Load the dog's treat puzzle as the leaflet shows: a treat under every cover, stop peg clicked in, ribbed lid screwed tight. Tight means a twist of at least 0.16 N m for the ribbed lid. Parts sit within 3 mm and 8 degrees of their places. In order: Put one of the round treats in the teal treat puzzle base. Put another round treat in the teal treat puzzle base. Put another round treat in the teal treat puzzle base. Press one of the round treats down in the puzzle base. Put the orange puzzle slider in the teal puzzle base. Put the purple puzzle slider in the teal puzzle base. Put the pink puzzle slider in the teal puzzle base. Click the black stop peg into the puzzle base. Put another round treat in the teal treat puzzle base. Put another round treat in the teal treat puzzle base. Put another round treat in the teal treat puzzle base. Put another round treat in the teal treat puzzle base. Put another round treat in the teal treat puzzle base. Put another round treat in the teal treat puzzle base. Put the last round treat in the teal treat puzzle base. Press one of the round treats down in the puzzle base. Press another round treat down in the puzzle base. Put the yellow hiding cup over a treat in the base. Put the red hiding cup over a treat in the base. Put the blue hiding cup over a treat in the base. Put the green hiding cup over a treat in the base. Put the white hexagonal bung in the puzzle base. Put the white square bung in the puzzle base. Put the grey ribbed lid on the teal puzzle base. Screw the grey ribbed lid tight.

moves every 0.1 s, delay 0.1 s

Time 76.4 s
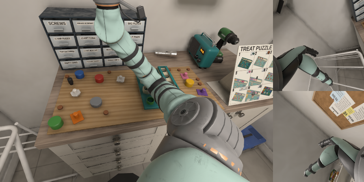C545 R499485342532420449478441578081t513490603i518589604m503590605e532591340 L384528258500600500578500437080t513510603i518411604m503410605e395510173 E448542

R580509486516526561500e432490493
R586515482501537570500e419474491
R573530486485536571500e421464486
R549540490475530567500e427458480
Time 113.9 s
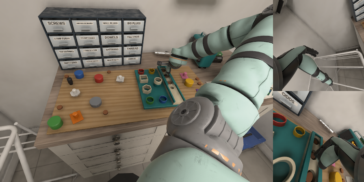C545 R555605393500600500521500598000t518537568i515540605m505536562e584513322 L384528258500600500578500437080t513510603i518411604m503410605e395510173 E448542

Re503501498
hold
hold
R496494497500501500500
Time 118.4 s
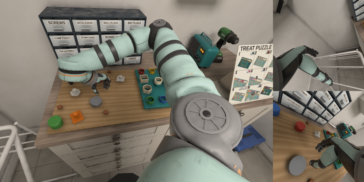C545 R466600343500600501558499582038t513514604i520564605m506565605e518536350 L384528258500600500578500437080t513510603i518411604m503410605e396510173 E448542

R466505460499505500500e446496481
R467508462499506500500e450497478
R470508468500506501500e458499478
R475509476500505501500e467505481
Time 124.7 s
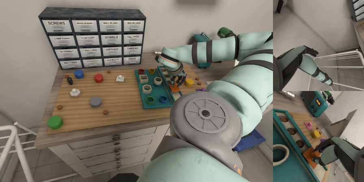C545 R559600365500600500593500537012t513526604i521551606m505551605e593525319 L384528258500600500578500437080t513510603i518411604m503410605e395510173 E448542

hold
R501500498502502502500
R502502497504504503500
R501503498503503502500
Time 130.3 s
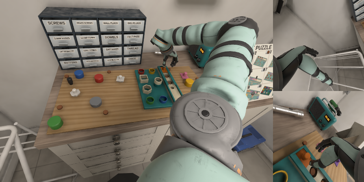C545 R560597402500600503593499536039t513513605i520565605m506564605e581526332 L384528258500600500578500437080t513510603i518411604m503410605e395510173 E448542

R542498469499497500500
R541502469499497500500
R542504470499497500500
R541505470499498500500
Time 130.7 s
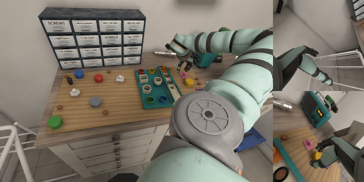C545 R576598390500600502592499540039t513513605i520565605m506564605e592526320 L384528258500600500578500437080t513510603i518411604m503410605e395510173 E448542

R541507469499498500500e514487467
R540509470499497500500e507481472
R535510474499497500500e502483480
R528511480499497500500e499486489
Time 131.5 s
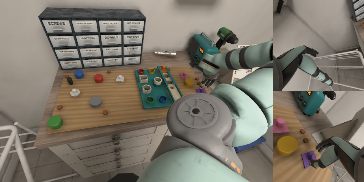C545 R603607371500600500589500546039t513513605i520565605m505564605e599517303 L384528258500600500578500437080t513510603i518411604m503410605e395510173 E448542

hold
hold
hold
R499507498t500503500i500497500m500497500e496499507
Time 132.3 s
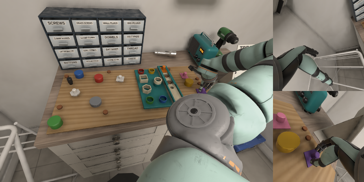C545 R603612371500600500589500546021t513522605i520556606m506555606e597517307 L384528258500600500578500437080t513510603i518411604m503410605e395510173 E448542

R500497498t500499500i500497500
R498492498500503500500t500505498i500498499m500497498e497495503
R495487498500508500500t501511496i499495498m499494497e493491505
R489486498500512500500t502516494i499494497m499492496e494494506
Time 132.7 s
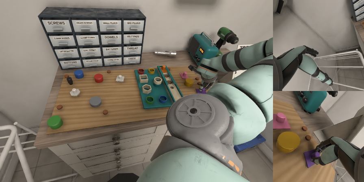C545 R602610371500600500590500543015t513524605i520551605m506552606e595515308 L384528258499600500578500437080t513510603i518411604m503410605e395510173 E448542

R484486497500515500500
R482486497500517500500t501514495i499493498m500491496
R481488497500518500500t500514496
R480489496500518500500
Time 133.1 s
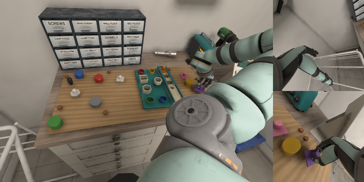C545 R596605370500600500597500524012t514527603i520551604m505552605e594514310 L384528258500600500578500437080t513510603i518411604m503410605e395510173 E448542

R479490497500517500500
R479490498500517500500
R480491498499517500500
R479492498499517500500
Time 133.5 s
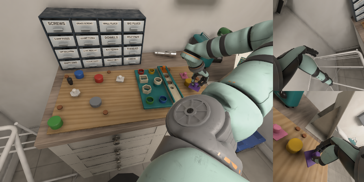C545 R586601369500600501600500493012t513526604i520550605m505552605e590515317 L384528258500600500578500437080t513510603i518411604m503410605e395510173 E448542

R478493499500517500500
R478493499500517500500
R479494499500517500500
R479495498500518500500
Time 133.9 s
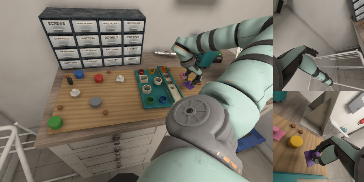C545 R576598369500600500594500467012t513526604i520550605m505552605e587518323 L384528258500600500578500437080t513510603i518411604m503410605e395510173 E448542

R478496497500518500500t499512496i499495498m500492497
R478497495500517500500t499509497i500497499m500493498
R479498493500517500500
R481500491500517500500
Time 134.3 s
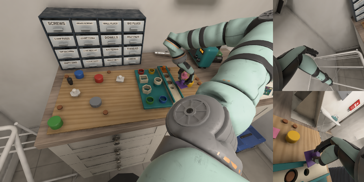C545 R567597368501600500584500445013t513526604i520550605m506552605e584520327 L384528258500600500578500437080t513510603i518411604m503410605e395510173 E448542

R482502490500516500500t500510497i499497499
R487505491500511501500t500511497m499493497
R493506494500506501500
R498503497500503500500t500510497
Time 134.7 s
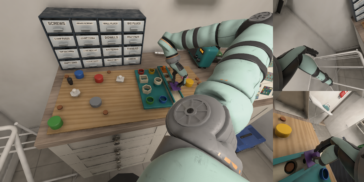C545 R559599365500600500569500427013t513526604i520550605m505552606e582523330 L384528258500600500578500437080t513510603i518411604m503410605e395510173 E448542

hold
hold
hold
hold
R500500499498498500500
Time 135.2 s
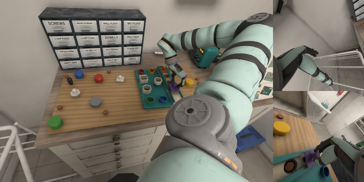C545 R559600364500600500567500426013t513526604i520550605m505552606e582523331 L384528258500600500578500437080t513510603i518411604m503410605e395510173 E448542

R501502500496497499500
R501504500497498499500
R500504500
R500504500
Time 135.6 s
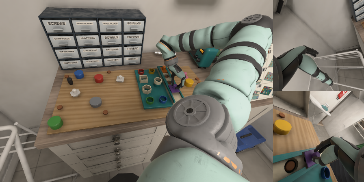C545 R559602365501600496570496428013t513526604i520550605m505552606e580525333 L384528258500600500578500437080t513510603i518411604m503410605e395510173 E448542

R501503499
R501501498
hold
hold
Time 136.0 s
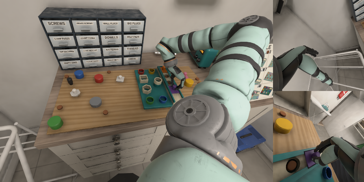C545 R559604365501600496570496428013t513526604i520550605m505552606e580525333 L384528258500600500578500437080t513510603i518411604m503410605e395510173 E448542

R500498499
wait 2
R500499499
R499499501
R499499503
R499499507
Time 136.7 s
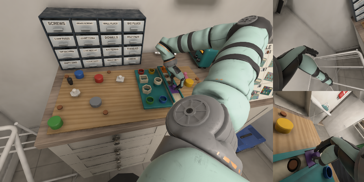C545 R559604366501600496569496428013t513526604i520550605m505552606e579526334 L384528258500600500578500437080t513510603i518411604m503410605e395510173 E448542

R498498512
R497498519
R496499526
R495498529t500511497i499496499m500492496
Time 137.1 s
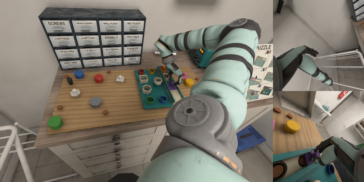C545 R558604375501600495569496428013t513526604i520550605m505552606e575530338 L384528258500600500578500437080t513510603i518411604m503410605e395510173 E448542

R494498530t500513496m500491495
R494498530t500514495i499495498m500490495
R495498530e473514517
R496498525m500491496e475510513
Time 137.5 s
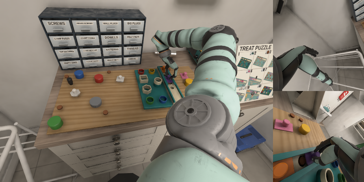C545 R555604389501600495569496428012t512526604i520550604m505552605e566536345 L384528258499600500578500437080t513510603i518411604m503410605e395510173 E448542

R497498516
R499498507501500499500
R500497501
Rt499509498i500498500m500493497
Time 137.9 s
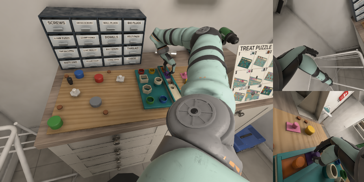C545 R555604394502600495569495428012t512526604i520550604m505552605e561538347 L384528257500600500578500437080t513510603i518411604m503410605e395510173 E448542

hold
hold
Rt500505499i499499500m500496499
Rt500501500i500500499m499500500
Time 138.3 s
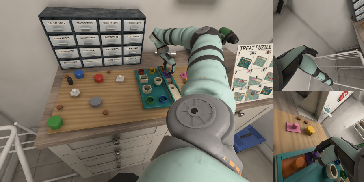C545 R555604394502600496569495428013t512525604i520550605m506552605e561538347 L384528258500600500578500437080t513510603i518411604m503410605e395510173 E448542

Rt500499500i500501500m500501500
Ri500502500m500502500
Rt500498499i500502500m500502499
Rt500497500i500503500m500502500
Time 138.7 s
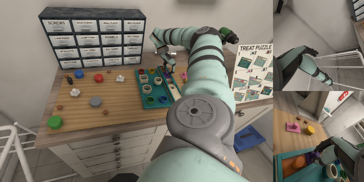C545 R555604394502600496569496428017t512523604i520552605m506554605e561538347 L384528258500600500578500437080t513510603i518411604m503410605e395510173 E448542

Rt500491500i500510500m500509500
Ri500511500m500510500
hold
Ri500505500
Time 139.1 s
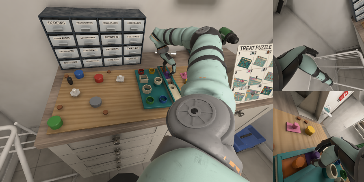C545 R555604394502600496569496428035t512516604i520562605m506563605e561537347 L384528258500600500578500437080t513510603i518411604m503410605e395510173 E448542

hold
Rt501499500
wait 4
R501495499500498500500
R503489500500494500500
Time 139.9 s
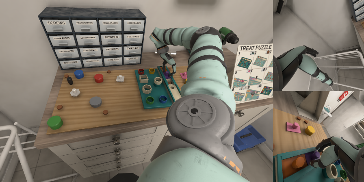C545 R555603394502600496570495428038t513514604i520564605m505565605e561537347 L384528258500600500578500437080t513510603i518411604m503410605e395510173 E448542

R509486502501490501500
R518485504501486501500
R524488507501484500500
R528495509501483500500
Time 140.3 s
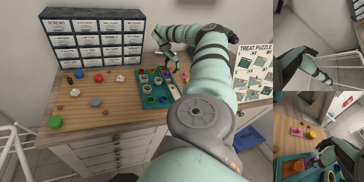C545 R560598396502600497581497442038t513514604i520564605m505565605e566533344 L384528258500600500578500437080t513510603i518411604m503410605e395510173 E448542

R529501509501483500500
R529503509501483501500
R528505509501483501500
R528507509501483500500
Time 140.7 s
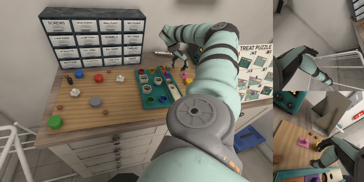C545 R573599401501600498594498465038t513514604i520564605m505565605e571532341 L384528258500600500578500437080t513510603i518411604m503410605e395510173 E448542

R527509509502483501500
R526511508502483501500
R522510506501486501500
R514508503501491500500
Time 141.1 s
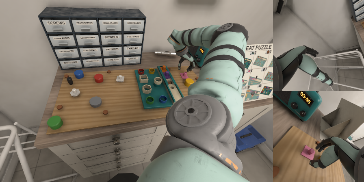C545 R585605405500600499599499490038t513514604i520564605m505565605e574532339 L384528258500600500578500437080t513510603i518411604m503410605e395510173 E448542

R506505501501495500500
hold
hold
hold
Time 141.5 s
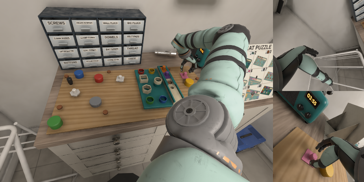C545 R587607406500600500600500496038t513514604i520564605m505565605e575532339 L384528258500600500578500437080t513510603i518411604m503410605e395510173 E448542

hold
R502507497t500506500i500495500m500495500
R502515495t500511500i500490500m500489500
R501510496t500512500i500489500m500488500
Rt500511500i500489500m500489500
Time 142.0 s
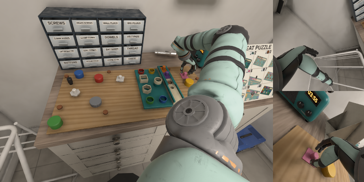C545 R588612405500600500600500496025t513521604i520558605m505558605e574533340 L384528258500600500578500437080t513510603i518411604m503410605e395510173 E448542

Rt500502499i500499500m500499499
Rt500506498i499498499m500497498
R500492498t501512496i499496498m499495497
R498484496500499500500t501514495i499494498m499493497
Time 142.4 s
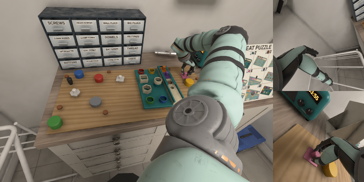C545 R588611405500600500600500496015t513526604i520553605m506553605e575533339 L384528258500600500578500437080t513510603i518411604m503410605e395510173 E448542

R493475489500498500500t501513496
R487469480500498500500i499493498m500493497
R480469469500498500500
R473475461500498500500m500493498
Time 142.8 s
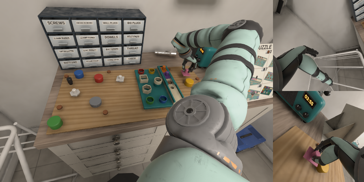C545 R583601399500600500600500499013t513527603i520553605m505553604e581525332 L384528257500600500578500437080t513510603i518411604m503410605e395510173 E448542

R470482457500498500500
R469489455499498501500
R468496455498498501500e508495489
R468502457
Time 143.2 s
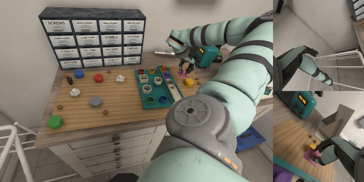C545 R570594381500600501600500503013t513527604i520553605m505552605e586519324 L384528258500600500578500437080t513510603i518411604m503410605e395510173 E448542

R474507462499499500500
R481509468499498500500
R488509479
R494508489499499501500
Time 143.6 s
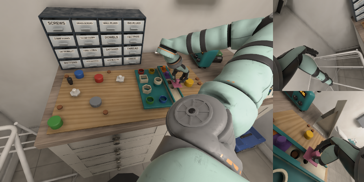C545 R560598366501600501600499506013t513527604i520553605m505552605e587519324 L384528258500600500578500437080t513510603i518411604m503410605e395510173 E448542

R498504495
hold
hold
R500500498500500499500
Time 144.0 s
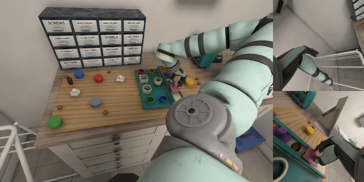C545 R559600364500600500600500506013t513527604i520553605m505552605e586519324 L384528258500600500578500437080t513510603i518411604m503410605e395510173 E448542

R499502498501500498500
R499504498501500498500
R500504499
R501504499
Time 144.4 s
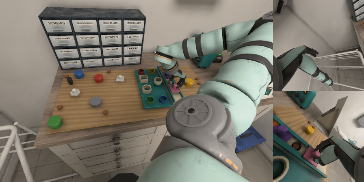C545 R559602364503600501600497506013t513527604i520553605m505552605e585520326 L384528258500600500578500437080t513510603i518411604m503410605e395510173 E448542

R501504499
hold
hold
Rt500512496
hold
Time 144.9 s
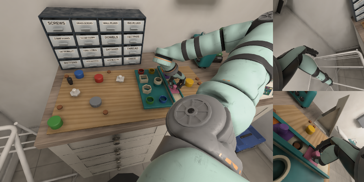C545 R559604364502600501600497506013t513527604i520553605m505552605e585520327 L384528258500600500578500437080t513510603i518411604m503410605e395510173 E448542

hold
R500499499
R500500500
R500499502501499500500
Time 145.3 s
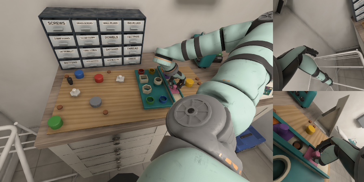C545 R559604365502600501600498506013t513527604i520553605m505552605e585521327 L384528258500600500578500437080t513510603i518411604m503410605e395510173 E448542

R499498505
R498498510
R497499516
R496499523
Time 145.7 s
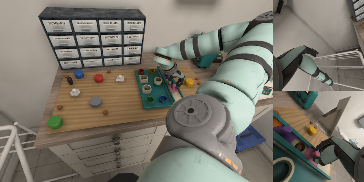C545 R558604369502600501600497507013t513527604i520553605m505552605e583522329 L384528258500600500578500437080t513510603i518411604m503410605e395510173 E448542

R496498527
R497498521
R498498512
hold
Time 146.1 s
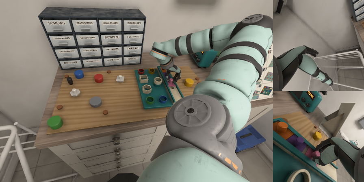C545 R556604378502600501600497507013t513527604i520553605m505552605e580525333 L384528258500600500578500437080t513510603i518411604m503410605e395510173 E448542

hold
hold
R500498499
Rt500509497i499495498m500495498
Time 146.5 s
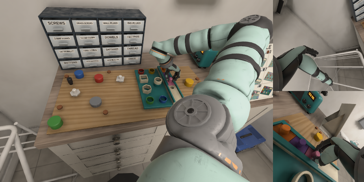C545 R556604379502600502600497507013t513527604i520553605m505552605e580525333 L384528258500600500578500437080t513510603i518411604m503410605e395510173 E448542

Rt500503499i500498499m500498499
Rt500499500i500501500m500501500
Rt500499500i500502500
Rt500498500i500502500m500502500
Rt500498500i500502500m500503500
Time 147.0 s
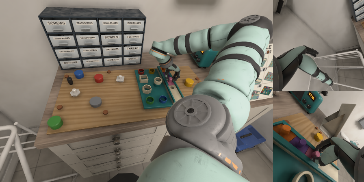C545 R556604379502600502600497507016t513525604i520554605m505554605e580525333 L384528258500600500578500437080t513510603i518411604m503410605e395510173 E448542

Rt500494500i500506500m500507500
Rt500489500i500511500m500512500
Rt500489501i500510501
hold
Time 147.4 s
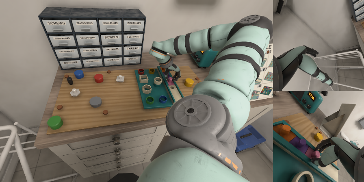C545 R556604379502600502600497507032t513518604i520562605m505563605e580525333 L384528258500600500578500437080t513510603i518411604m503410605e395510173 E448542

Rm501502500
hold
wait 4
R500497499
R499492499500496500500
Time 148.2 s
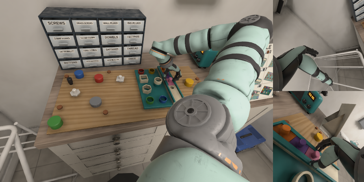C545 R556604379502600502600497507042t512512605i520566606m506566605e580525333 L384528258500600500578500437080t513510603i518411604m503410605e395510173 E448542

R497485498500492500500
R486477498500487500500
R474472498500484501500
R462475498499482500500
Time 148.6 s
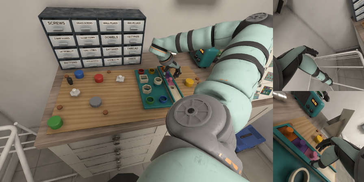C545 R551596379502600502597498523042t512512605i520566606m506566605e581523331 L384528258499600500578500437080t513510603i518411604m503410605e395510173 E448542

R452482498499482500500
R448489498500482500500
R448493498500482500500
R448495497500482501500
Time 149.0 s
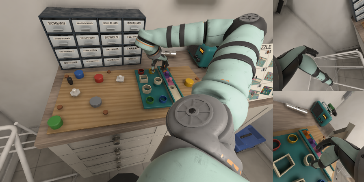C545 R530590379502600502587498549042t512512605i520566606m506566605e573527339 L384528258500600500578500437080t513510603i518411604m503410605e395510173 E448542

R448497496500482501500e470510519
R448499495500481501500
R447500495500481501500
R447502495500482501500
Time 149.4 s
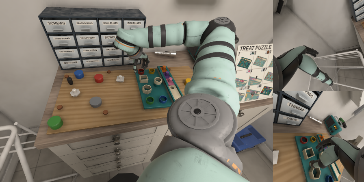C545 R507590378501600501570498571042t512512605i520566606m506566605e560532346 L384528258499600500578500437080t513510603i518411604m503410605e395510173 E448542

R448504495500482501500
R448505495500482500500e463505509
R448505496500482500500e462499506
R449505496500482501500e462500505
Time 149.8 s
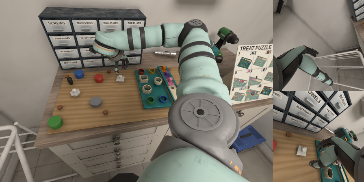C545 R483592376501600501548499588042t512512605i520566606m506566605e543534351 L384528258499600500578500437080t513510603i518411604m503410605e396510173 E448542

R449506496500482501500e462501502
R449507496500481501500e464507501
R448508497499481501500e462505498
R449509497499482501500
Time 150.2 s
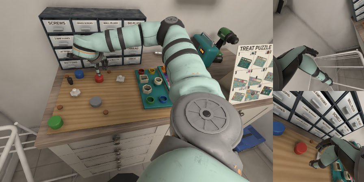C545 R460595375501600501521499598042t512512605i520566606m506566605e526535351 L384528257500600500578500437080t513510603i518411604m503410605e396509173 E448542

R449508497500482502500
R450512497500481502500
R451511497500481501500
R457511498500482501500
